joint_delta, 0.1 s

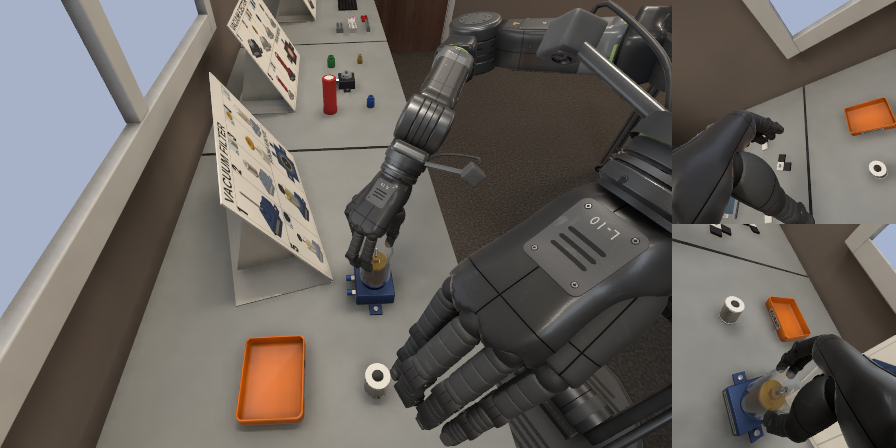R joints 70 62 -74 105 64 -55 27, 509 -270 967, 0 0 -100, 94 34 0, 49, tips 15 14 124, 24 78 125, 6 78 125, -10 42 57, -22 42 52. L joints 82 -7 -35 69 20 -109 37, 583 -15 1200, 0 0 -100, -100 0 0, 96, tips 15 12 123, 21 -106 124, 4 -106 125, -13 -107 122, -28 -104 102. Torso joints 343. Camera 716 47 1457, -26 -62 -74, -91 42 -3

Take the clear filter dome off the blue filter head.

R508502505503509489497485t501520496i499488498m500489497r499501499l500500499
